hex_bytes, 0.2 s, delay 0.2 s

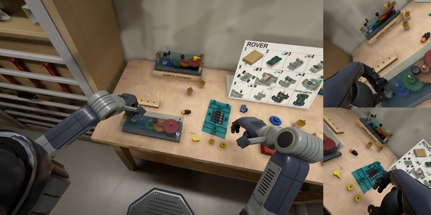R 290 540 240, 0 100 0, -5 0 100, 36, tips 15 21 124, 24 72 126, 6 72 125, -10 40 66, -21 39 59. L -129 568 366, 0 100 0, -21 0 -98, 11, tips 15 -34 123, 24 -61 125, 6 -59 124, -10 -43 56, -22 -41 51. Base. Head 12 55. Camera 684, 0 82 57, 100 0 0

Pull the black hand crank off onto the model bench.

800800800800800800A008008008008008008008008008008008008008008008007FF7FE7F8800800800FFC800800800800800800800800800800800800800800800800800800800800
